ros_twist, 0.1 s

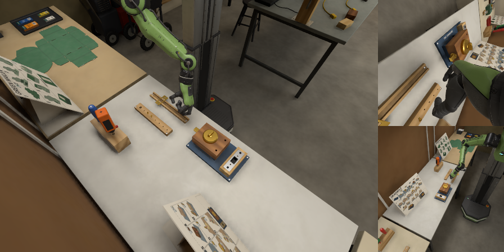R 182 -487 97, -37 -55 -75, 92 -9 -39, 30, tips 16 15 109, 16 76 107, 6 43 75, -10 40 66. Base. Camera 610 -843 806, -38 39 -84, 71 70 1

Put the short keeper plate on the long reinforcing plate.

twist: {linear: {x: -0.086, y: 0.030, z: -0.047}, angular: {x: 0.31, y: -0.03, z: 0.34}}
gripper: {position: 0.024}
thumb: {thumb_x: -0.001, thumb_y: -0.013, thumb_z: 0.003}
index: {index_x: 0.000, index_y: 0.000, index_z: 0.000}
middle: {middle_x: 0.000, middle_y: 0.000, middle_z: 0.000}
ring: {ring_x: 0.000, ring_y: 0.000, ring_z: 0.000}
cmd_vel: {linear: {x: 0.000, y: 0.000}, angular: {z: 0.00}}
